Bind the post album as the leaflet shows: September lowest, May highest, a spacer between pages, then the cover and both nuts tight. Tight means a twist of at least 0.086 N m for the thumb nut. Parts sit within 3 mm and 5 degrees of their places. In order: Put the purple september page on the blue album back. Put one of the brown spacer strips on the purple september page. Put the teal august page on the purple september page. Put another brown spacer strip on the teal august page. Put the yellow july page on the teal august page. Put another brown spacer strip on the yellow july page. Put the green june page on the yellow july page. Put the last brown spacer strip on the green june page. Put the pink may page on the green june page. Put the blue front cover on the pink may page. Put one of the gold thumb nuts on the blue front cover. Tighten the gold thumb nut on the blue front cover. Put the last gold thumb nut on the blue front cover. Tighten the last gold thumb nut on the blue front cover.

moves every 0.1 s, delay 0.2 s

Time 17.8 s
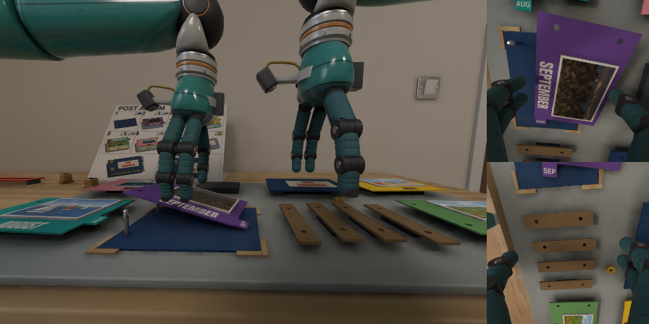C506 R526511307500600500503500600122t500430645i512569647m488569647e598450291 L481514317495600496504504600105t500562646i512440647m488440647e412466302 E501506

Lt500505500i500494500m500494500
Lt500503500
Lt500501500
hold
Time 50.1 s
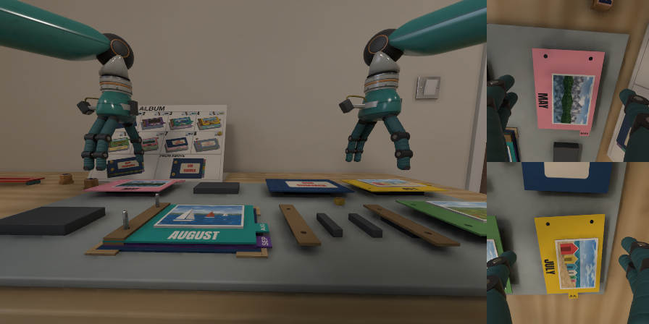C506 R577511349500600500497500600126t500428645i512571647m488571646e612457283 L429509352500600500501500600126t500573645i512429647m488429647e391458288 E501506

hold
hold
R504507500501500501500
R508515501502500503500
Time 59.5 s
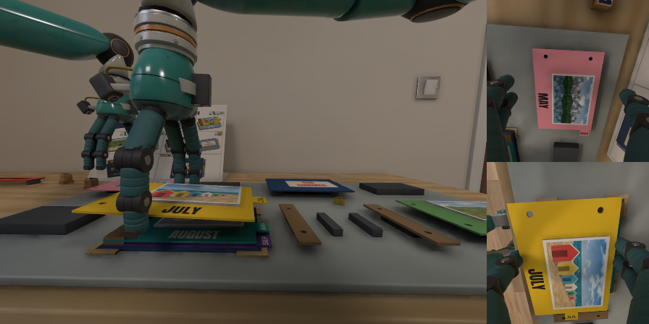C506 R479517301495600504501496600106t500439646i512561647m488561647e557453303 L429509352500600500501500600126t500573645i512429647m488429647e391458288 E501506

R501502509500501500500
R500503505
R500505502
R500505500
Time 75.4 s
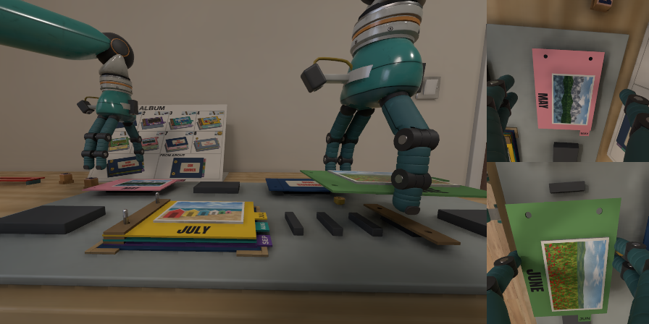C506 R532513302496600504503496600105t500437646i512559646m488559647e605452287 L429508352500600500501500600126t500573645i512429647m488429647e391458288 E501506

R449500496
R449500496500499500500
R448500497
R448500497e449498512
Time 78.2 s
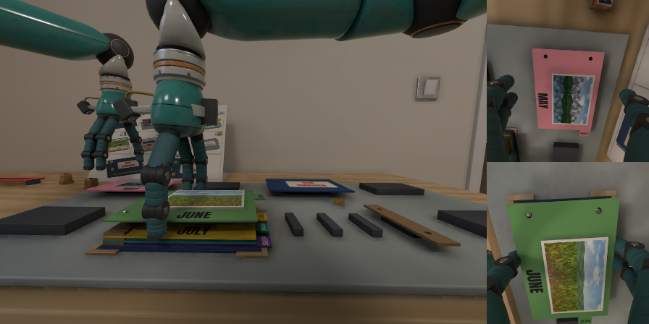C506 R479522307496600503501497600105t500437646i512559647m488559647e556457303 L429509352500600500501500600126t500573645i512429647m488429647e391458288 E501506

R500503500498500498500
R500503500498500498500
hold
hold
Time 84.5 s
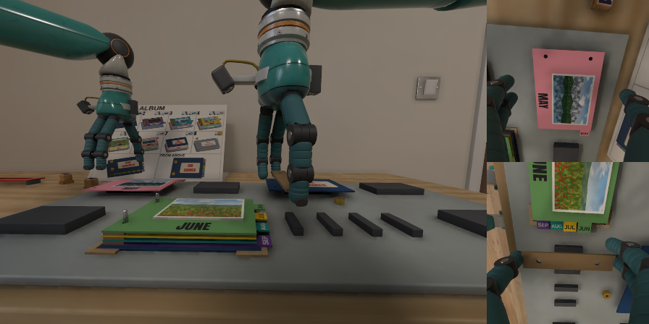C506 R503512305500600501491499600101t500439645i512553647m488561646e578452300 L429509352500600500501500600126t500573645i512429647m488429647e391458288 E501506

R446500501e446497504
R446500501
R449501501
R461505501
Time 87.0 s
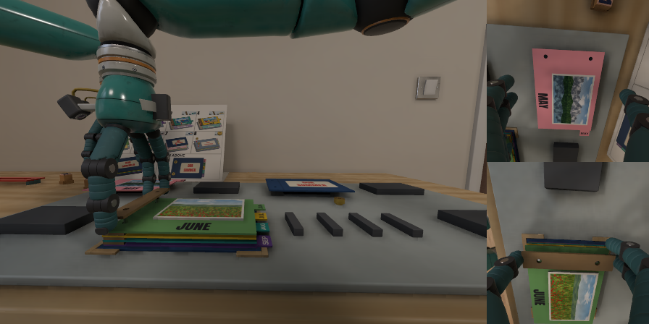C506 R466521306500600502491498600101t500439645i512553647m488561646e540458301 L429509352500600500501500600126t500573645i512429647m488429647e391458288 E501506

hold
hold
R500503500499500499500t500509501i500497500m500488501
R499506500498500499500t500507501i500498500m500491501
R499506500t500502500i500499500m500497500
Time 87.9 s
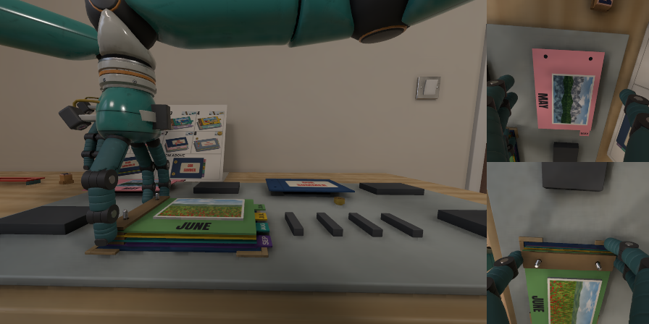C506 R465523306501600500491500600102t500438645i512552647m488562646e539459302 L429509352500600500501500600126t500573645i512429647m488429647e391458288 E501506

R505474503t500499501i500507500m500501501 L501501500
R517472511500501500500t500492501i500514500m500508501 L506506500499500501500
R530478521500502500500t500493501i500516499 L512514500498500503500
R539487528500503501500i500511499m500507500 L515522501497500504500
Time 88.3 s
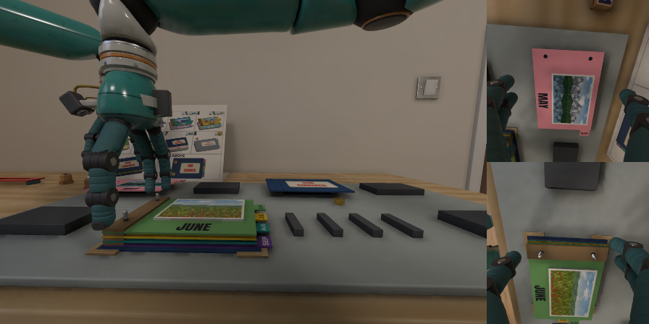C506 R469514309501600500492500600116t500432646i512563648m488568646e543454301 L430510352499600500501500600126t500573645i512429647m488429647e392458289 E501506

R543496531499503500500t500497499m500502500 L515527501497500503500
R544499532499503500500i500501500 L509526500
R543499531500503500500e534499500 L503521500500500501500
R543499530501503500500t500499500 L500512500e501501501
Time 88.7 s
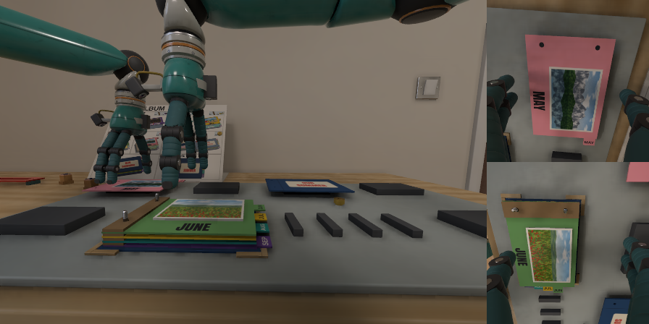C506 R484511320500600499496501600126t500426646i512574646m488574646e559454303 L436519352495600496501504600126t500573645i512429647m488429647e396463293 E501506

R544499531500503500500
R544499532500503500500 Lt500499500
R544500532500504499500
R543499531500503499500
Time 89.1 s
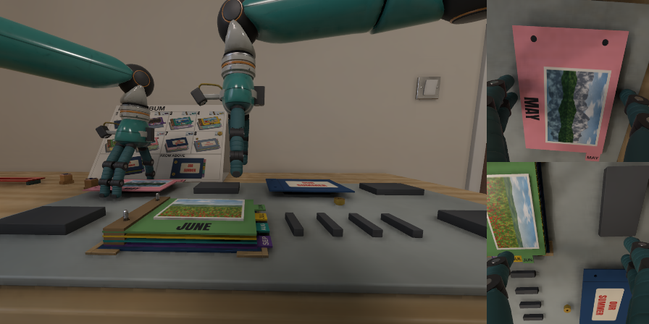C506 R506511335499600500501500600126t500425645i512574647m488574646e573454302 L436523352494600497501503600126t500573645i512429647m488429647e396463293 E501506

R542500530500503500500
R536499526501503500500
R528500520
R514500510 Lt500499501
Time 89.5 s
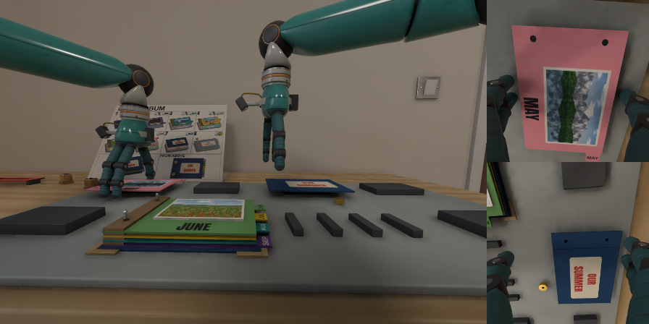C506 R523510347500600500506500600126t500425645i512574647m488574646e581456300 L436523352494600497501503600126t500573645i512429647m488429647e396463293 E501506

R504500503
hold
Lt500495500i500504500m500503500
R500500500 Lt500488500i500512500m500511500
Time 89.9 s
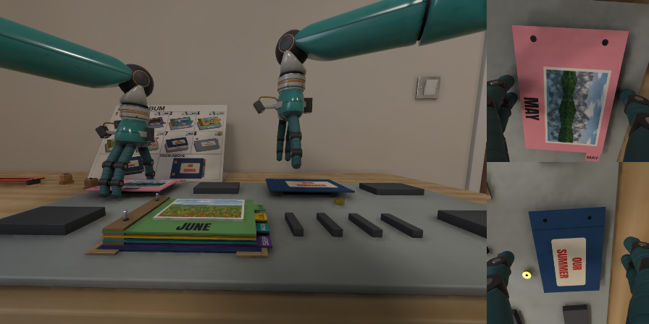C506 R527510350500600500506500600126t500425645i512574647m488574646e582456300 L436523352494600497501503600125t500572646i512430647m488430647e396463293 E501506

Lt500488500
Lt500489500i500509499m500509499
Lt500499501i500499500m500499500
Lt500497502i500502501m500501501
Lt500493503i500505502m500504502
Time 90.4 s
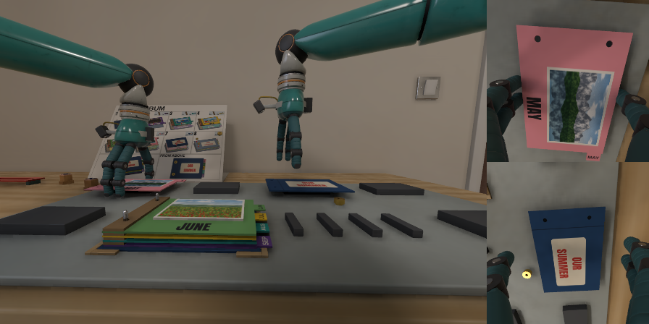C506 R527510350500600500506500600126t500425645i512574647m488574646e582456300 L436523352494600497501503600107t500563645i512440646m488440647e396463293 E501506

hold
Lt500491501i500508501m500507501
hold
Lm500506500
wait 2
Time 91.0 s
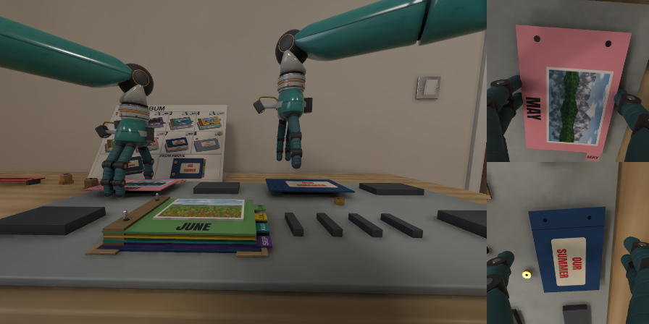C506 R527510350500600500506500600126t500425645i512574647m488574646e582456300 L436523352494600497501503600105t500563646i512441647m488440647e396463293 E501506

hold
L500490500
L502479498
L511471492
L522473482
L532483474
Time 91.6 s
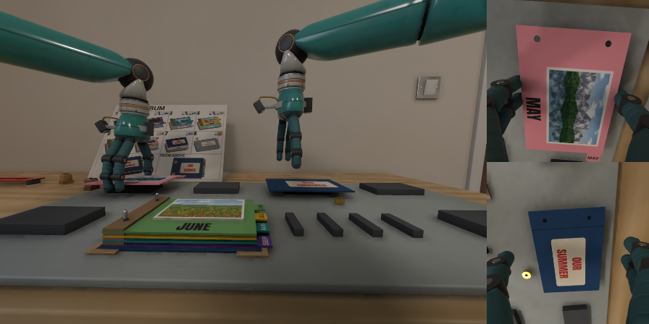C506 R527510350500600500506500600126t500425645i512574647m488574646e582456300 L436517351494600496501504600105t500563646i512440647m488440647e396460293 E501506

L538494470
L540499468e507495504
L541500467e511494506
L541500466
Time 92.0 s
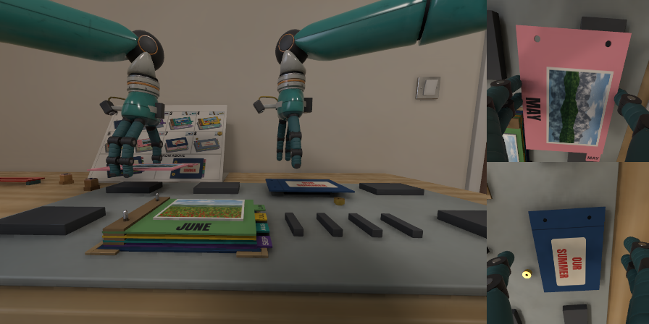C506 R527510350500600500506500600126t500425645i512574647m488574646e582456300 L451511340494600497502503600105t500563646i512440647m488440647e398457294 E501506

L541500467
L540500468
L538501469
L528506476
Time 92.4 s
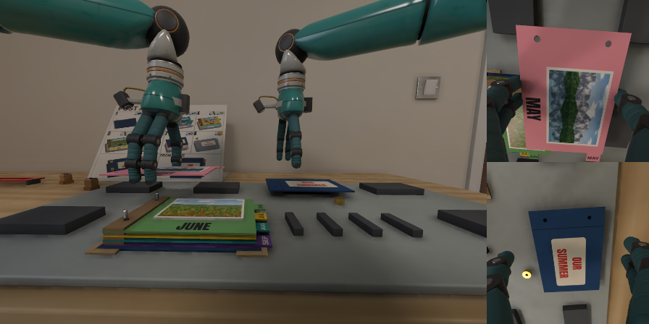C506 R527510350500600500506500600126t500425645i512574647m488574646e582456300 L471511323494600497501503600105t500563646i512440647m488440647e405456298 E501506

L517511485e510501505
Re499496500 L508509494
hold
hold
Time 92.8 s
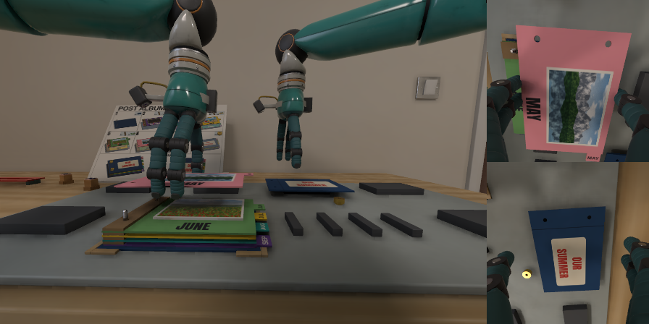C506 R527510350500600500506500600126t500425645i512574647m488574646e582456300 L479514316494600497501504600105t500563646i512440647m488440647e411456300 E501506

hold
L500500500
hold
L500500499
L501501495
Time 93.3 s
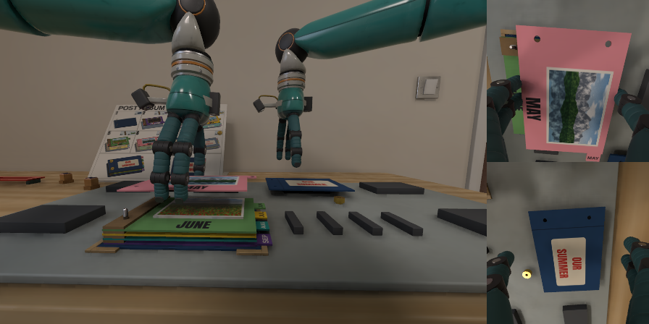C506 R527510350500600500506500600126t500425645i512574647m488574646e582455299 L479514316494600496501504600105t500563646i512440647m488440647e411456300 E501506

L502501490
L504502484
L505502482
L504502485
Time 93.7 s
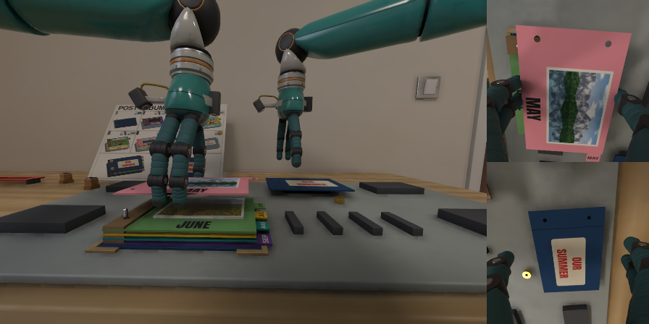C506 R527510350500600500506500600126t500425645i512574647m488574646e582455299 L481515311494600497501504600105t500563646i512440647m488440647e411456300 E501506

L503502489
L502503494
L501504498
L500505500
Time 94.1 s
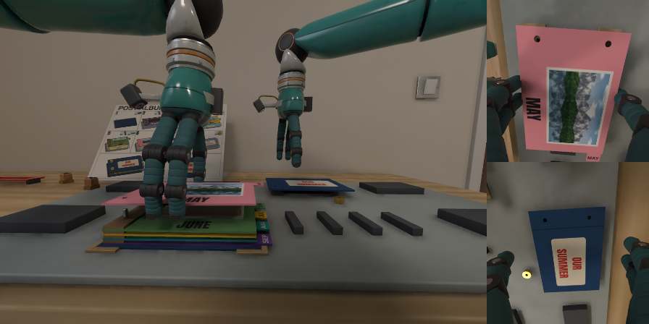C506 R527510350500600500506500600126t500425645i512574647m488574646e582455299 L482516307494600497501504600105t500563646i512440647m488440647e411456300 E501506

L499505500
L499505500
L500504500
L500503500500500499500
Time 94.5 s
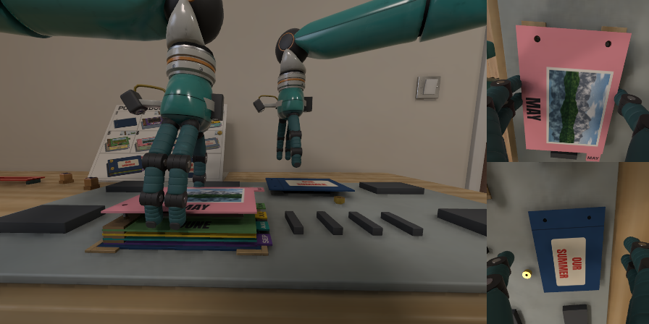C506 R527510350500600500506500600126t500425645i512574647m488574646e582455299 L482518307494600496501504600105t500563646i512440647m488440647e411458301 E501506

L500502500501500498500
L500501500502500497500
L500501500502500497500
L499501500502500498500
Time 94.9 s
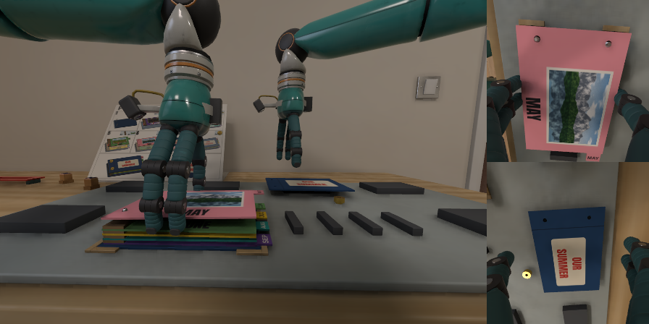C506 R527510350500600500506500600126t500425645i512574647m488574646e582455299 L482519307497600498502502600105t500563646i512441647m488440647e410458300 E501506

L500501500502500498500
L500501499
hold
hold
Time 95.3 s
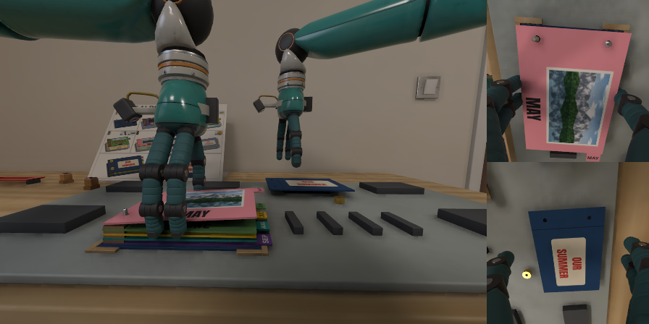C506 R527510350500600500506500600126t500425645i512574647m488574646e582455299 L482519307500600500502500600105t500562646i512440647m488440647e408459299 E501506

hold
R505507500501500501500 L500501500t500496501i500504501m500503501
R511515499502500503500 Lt500499500i500500501m500500501
R514524499502499504500 L500499500t500502500i500498500m500498500
R512528500502499503500 L500495500t500503500i500498500m500498500
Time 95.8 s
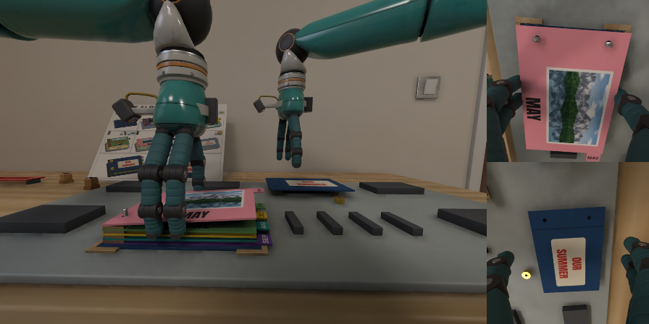C506 R529512350499600501506499600126t500425645i512574647m488574646e586457299 L482519307500600500502500600106t500563646i512440647m488440647e408459300 E501506

R507527500502500502500 L498486501t500504500i500497500m500497500
R503521500501500501500 L493476501t500507500i500493500m500493500e494485494
R501511500 L480472501t500505500i500493500m500493500e481483486
L466474502e470486479
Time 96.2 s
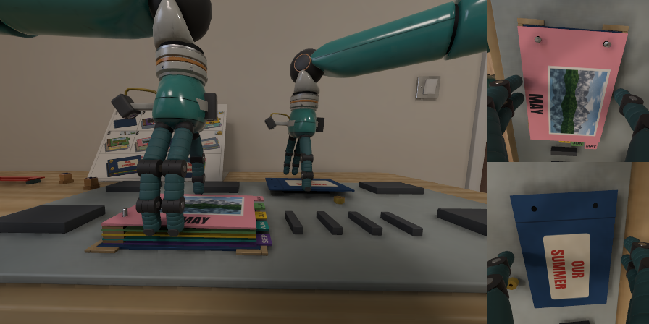C506 R533524350495600504505496600126t500425645i512574647m488574646e591462297 L480514307500600500502500600116t500568646i512435647m488435647e407456298 E501506

L456481502e463493474
L452486502e462495470
R500499500 L451489502
L451490501i500500499m500500499
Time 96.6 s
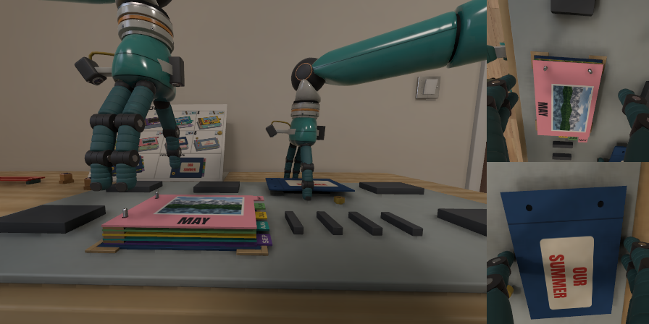C506 R533525350495600504505496600126t500425645i512574647m488574646e591463297 L463505308500600500502500600124t500571646i512430647m488430647e392452287 E501506

L450490501
Rt500505500i500496500m500495500 L450489502
Rt500512500i500488500m500488500 L451489503i500499500
Rt500512500i500488500m500489500 L451489503
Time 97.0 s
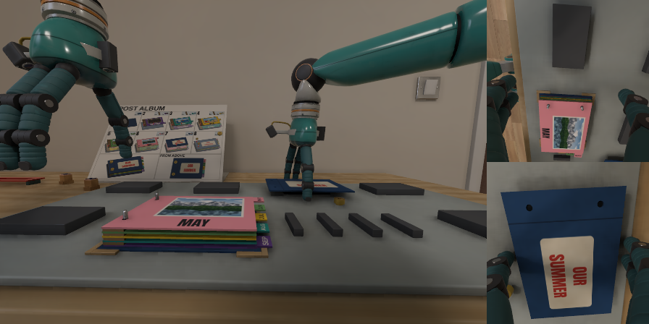C506 R533525349495600504505496600126t500426646i512573647m488572647e591463297 L441501309500600501502499600124t500571646i512431646m488430646e377451271 E501506

Rt500502501i500499501m500499501 L451489502
Rt500504502i500499501m500498501 L452489502500500500500
Rt500507503i500496502m500495502 L460491502
L470493501
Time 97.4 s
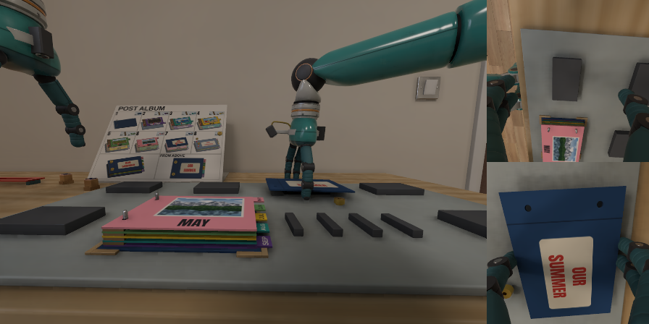C506 R533525349495600504505496600117t500433646i512567647m488566647e591463297 L422496310500600500502500600124t500571646i512430647m488430646e369450256 E501506

Rt500508501i500493501m500493501 L483497501
hold
Rt500508501 L500500500
hold
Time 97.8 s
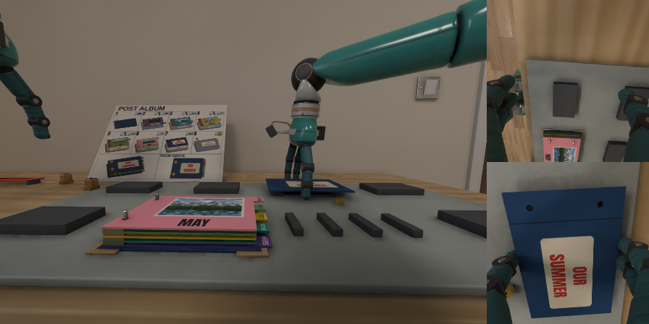C506 R533525349495600504505496600114t500434646i512565647m488565647e591463297 L412494310500600500502500600124t500571646i512430647m488430646e368450251 E501506

R500498500
R500488500
R498476498
R488471488
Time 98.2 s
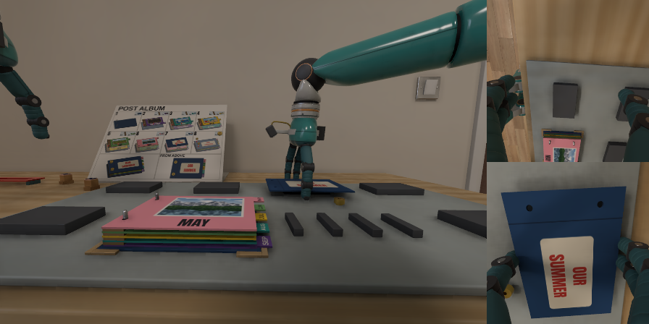C506 R533525349495600504505497600114t500434646i512565647m488565647e591462297 L412494310500600500502500600124t500571646i512430647m488430646e368450251 E501506

R476473476500499500500
R467484467
R462495463e488491503
R461500461500499500500e483492505
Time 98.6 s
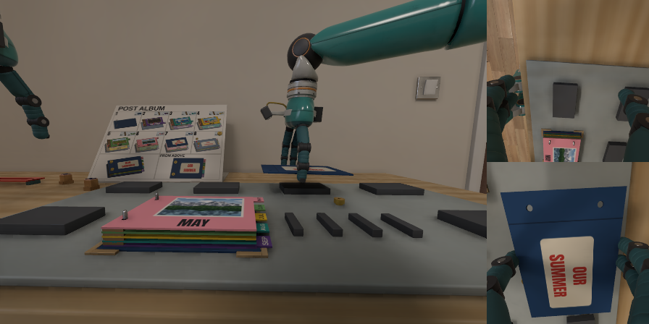C506 R526513343495600504504496600114t500434646i512565647m488565647e589457297 L412494310500600500502500600124t500571646i512430647m488430646e368450252 E501506

R460500460e480495506
R460501460499499500500e475496507
R460500460499499500500
R460500460500499500500
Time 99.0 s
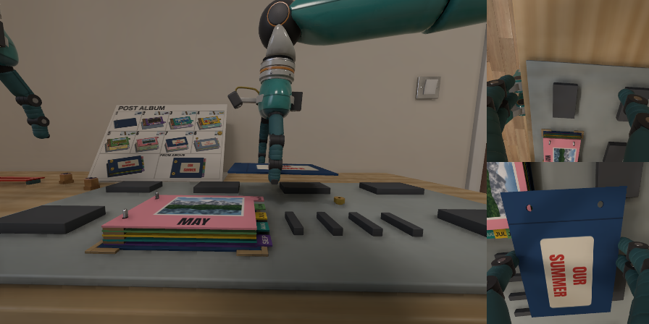C506 R509513326495600504503496600114t500434646i512565647m488565647e581454300 L412494310500600500502500600124t500571646i512430647m488430646e368450252 E501506

R460501460500499500500
R460500461
R462501463499499500500
R471506471
